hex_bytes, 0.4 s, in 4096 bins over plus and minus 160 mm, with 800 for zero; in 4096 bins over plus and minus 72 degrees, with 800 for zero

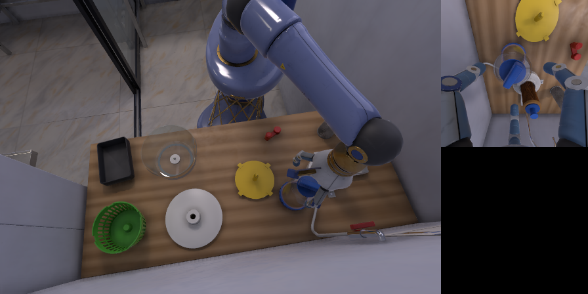R 228 580 139, 0 100 0, 37 0 93, 109, tips 0 -62 147, 54 31 147, -54 31 146. Base. Camera 772, -3 93 38, 100 3 0

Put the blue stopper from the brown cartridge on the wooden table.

659A8B60B80080080076580086680175B79D8008B179F800800800800
